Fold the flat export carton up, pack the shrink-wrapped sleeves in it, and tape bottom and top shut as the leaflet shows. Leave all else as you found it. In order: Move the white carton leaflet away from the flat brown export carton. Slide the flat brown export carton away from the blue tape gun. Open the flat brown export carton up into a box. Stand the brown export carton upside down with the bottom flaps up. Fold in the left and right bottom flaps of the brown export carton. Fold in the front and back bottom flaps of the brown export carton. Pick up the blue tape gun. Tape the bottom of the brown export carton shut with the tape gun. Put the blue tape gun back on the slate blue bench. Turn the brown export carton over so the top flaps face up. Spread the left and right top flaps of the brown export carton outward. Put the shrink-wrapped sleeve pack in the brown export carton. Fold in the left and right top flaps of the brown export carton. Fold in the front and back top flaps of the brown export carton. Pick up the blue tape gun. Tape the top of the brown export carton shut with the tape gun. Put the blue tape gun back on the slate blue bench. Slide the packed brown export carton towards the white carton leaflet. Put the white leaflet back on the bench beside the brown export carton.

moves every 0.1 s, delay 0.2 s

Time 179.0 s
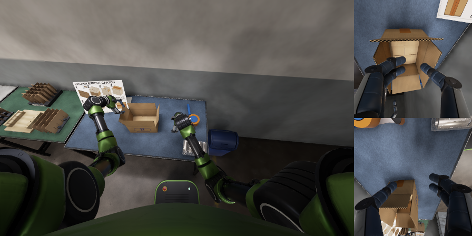C557 R501692353475596513492511401071t500455645i512543647m488543647e552657255 L400681385531593520499479598030t500524645i512477646m488477646e425646282 E500557

R558523451495505497500t500489500i500511499m500511500
R556524452495504497500t500496500i500504499m500504500
R551525456495504497500t500489500i500511500m500511500
R544526461495504498500t500496500i500505500m500505500
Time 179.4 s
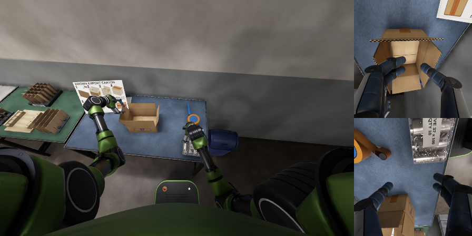C557 R520700338478597508487506401089t500446646i512552647m488552647e561658238 L400681385531593520499479598030t500524645i512477646m488477646e425646283 E500557

R533524469t500489500i500511500m500511500
R522520478497502499500t500489500i500512500m500512500
R512513487t500489500i500511500m500512499
Rt500493500i500507500
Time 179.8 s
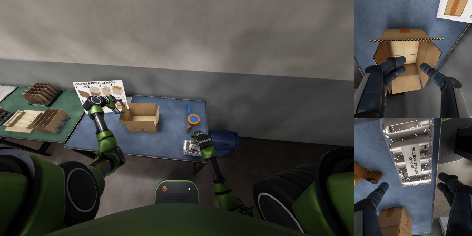C557 R533708326480598505483501401109t500436646i512562647m488562647e564656224 L399681386531593520499479598030t500524645i512477646m488477646e425646283 E500557

R502502497
Ri500501500
Rm500501500
hold
R501497499 L501496498
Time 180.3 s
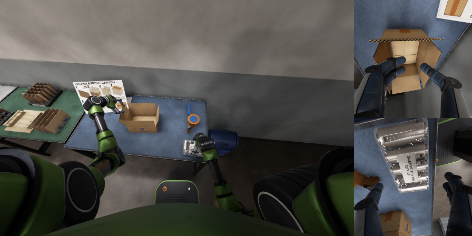C557 R535711324481598503482500402126t500427646i512572647m488572646e565655221 L400681386531593520499479598030t500524645i512477646m488477646e425646283 E500557

R501491499e500492500 L501490499e500491500
R501482499e500483500 L501481499e500482501
R501473499e500475500 L501472499e500474501
R501467499e500472501 L501466499e500471501
R501467499e500472501 L501466498e500471501
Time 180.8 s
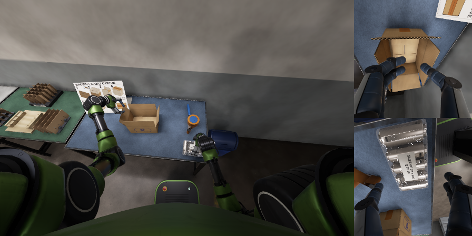C557 R536710324481598503482500402126t500427646i512572647m488572646e565656221 L400680385531593521499479598030t500524645i512477646m488477646e425647283 E500557

R500469499e500472501 L501468499e500471501
R500474499e500472501 L501474499e500472500
R500481499e500475501 L501481499e500475500
hold
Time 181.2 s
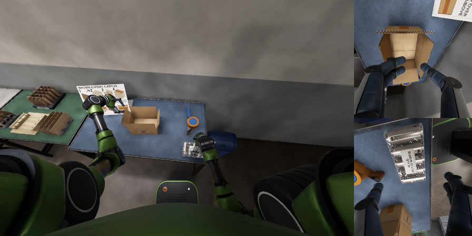C557 R536709324481598503482500402126t500427646i512572647m488572646e565656221 L400679386531593521499479598030t500524645i512477646m488477646e425647283 E500557

R501496499
hold
L500498499
hold
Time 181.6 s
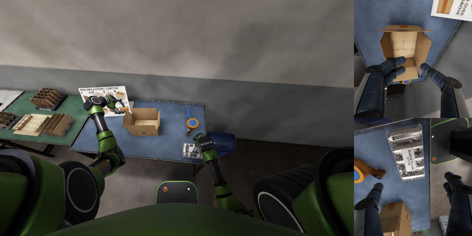C557 R536711324481598503482500402126t500427646i512572647m488572646e565655221 L400681385531593520499479598030t500524645i512477646m488477646e425646283 E500557

hold
B500496503
B498483511
B496468521
B495459527
B496461525
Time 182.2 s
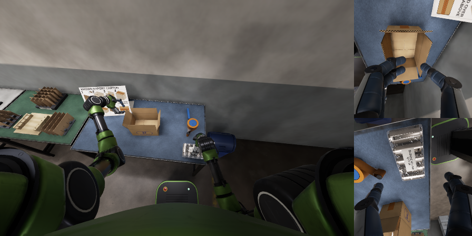C557 R537711324481598503482500402126t500427646i512572647m488572646e567655220 L400681385531593520499479598030t500524645i512477646m488477646e428646282 E500557

B497473517
hold
hold
hold
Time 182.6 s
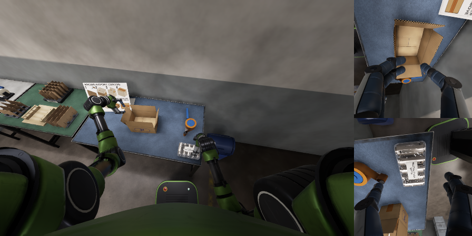C557 R533711324480598504482500402126t500427646i512572647m488572646e560655222 L398679386530593521499479598030t500524645i512477646m488477646e420646284 E500557

hold
hold
hold
hold
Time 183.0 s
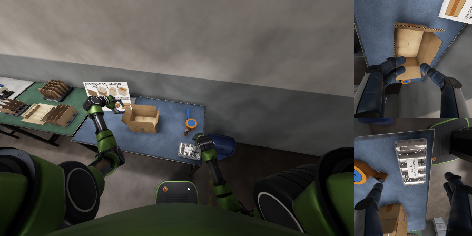C557 R537711324482598503482500402126t500427646i512572647m488572646e568655220 L401682385531593520499479598030t500524645i512477646m488477646e428646282 E500557

hold
hold
hold
hold
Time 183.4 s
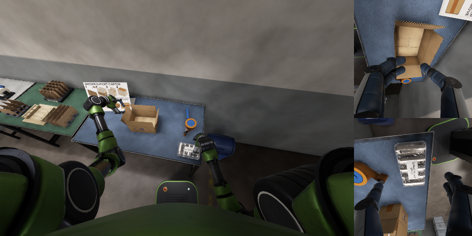C557 R535711324481598503482500402126t500427646i512572647m488572646e563655221 L399680386530593521499479598030t500524645i512477646m488477646e424646283 E500557

hold
hold
L505498496501503504500i500499500m500499500
R502501499 L508499493501507509500t500502500i500498500m500498500
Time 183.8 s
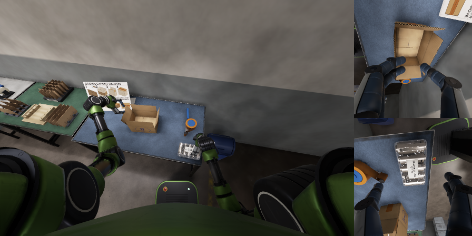C557 R536711324481598503482500402126t500427646i512572647m488572646e565655220 L400681385531593520499479598030t500524645i512477646m488477646e426646282 E500557

L513501490502512515500
R500502499 L517503488503517520500t500504500i500496500m500497500
R500502499 L523505486504522526500i500497500
R501503498 L528507484505526530500t500504500i500496500m500496500
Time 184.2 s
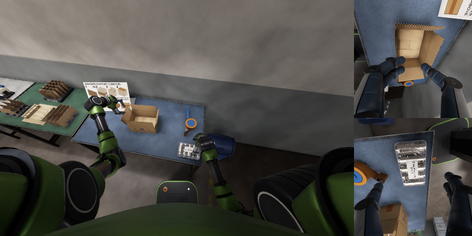C557 R535711324481598503482500402126t500427646i512572647m488572646e564655221 L401681384523595520509478597034t500526645i512475646m488475646e429648280 E500557

R502503498 L533508482506528533500
R502504499 L535508482507530534500t500504500i500496500m500496500
R502504499 L535509482507530534500
R501504500 L533510483507531533500t500504500i500496500m500496500
